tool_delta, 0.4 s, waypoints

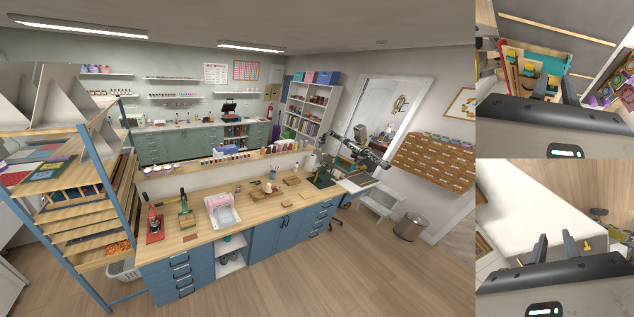R 1442 1082 2418, -4 100 4, 94 3 33, 30. L 1656 1024 1821, -7 98 17, -92 0 -39, 27. Base. Camera 1199, 2 49 87, 100 -5 0

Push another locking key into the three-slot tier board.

R500500500 L512500497500501499486 B500500500
